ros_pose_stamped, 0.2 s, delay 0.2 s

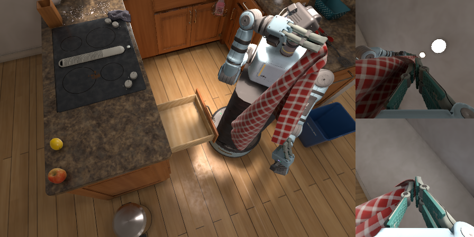R 334 6 1548, 33 93 17, 49 -33 81, 2. L 470 129 1177, -12 -38 92, 35 85 40, 2. Camera 923 -159 1970, -39 -20 -90, -45 89 0
right_pose: {position: {x: 0.3340, y: 0.0057, z: 1.5483}, orientation: {x: -0.295, y: -0.571, z: -0.759, w: 0.100}}
right_gripper: {position: 0.0018}
left_pose: {position: {x: 0.4705, y: 0.1286, z: 1.1773}, orientation: {x: 0.204, y: -0.025, z: -0.187, w: 0.961}}
left_gripper: {position: 0.0019}

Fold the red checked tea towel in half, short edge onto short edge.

right_pose: {position: {x: 0.3340, y: 0.0057, z: 1.5484}, orientation: {x: -0.295, y: -0.571, z: -0.759, w: 0.100}}
right_gripper: {position: 0.0000}
left_pose: {position: {x: 0.4704, y: 0.1286, z: 1.1774}, orientation: {x: 0.205, y: -0.026, z: -0.187, w: 0.960}}
left_gripper: {position: 0.0003}
